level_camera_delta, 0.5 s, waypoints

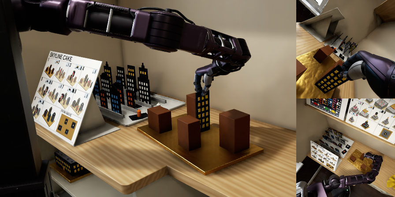R 150 333 1051, -13 97 23, -55 -26 79, 1, tips 13 32 105, 20 46 105, 6 44 105, -8 35 49, -18 34 45. Base. Camera 486, -2 31 95, 100 8 0

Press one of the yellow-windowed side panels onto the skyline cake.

R499500502500500500501t500498500i500501500m500501500r500500500l500500500 B500500500
